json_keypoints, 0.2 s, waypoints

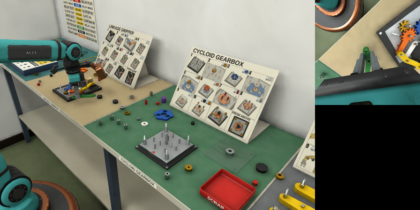R 465 -71 902, 0 0 -100, 69 72 0, 17. Base. Camera -370 -927 1498, 77 39 -50, 45 -89 0
{"arm": {"points": [464.6, -71.2, 1022.0, 451.9, -84.5, 902.0, 477.6, -57.5, 902.1]}, "base": [0.0, 0.0, 0.000]}

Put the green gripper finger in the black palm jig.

{"arm": {"points": [481.2, -51.8, 1046.5, 474.1, -59.4, 926.5, 488.0, -44.6, 926.4]}}
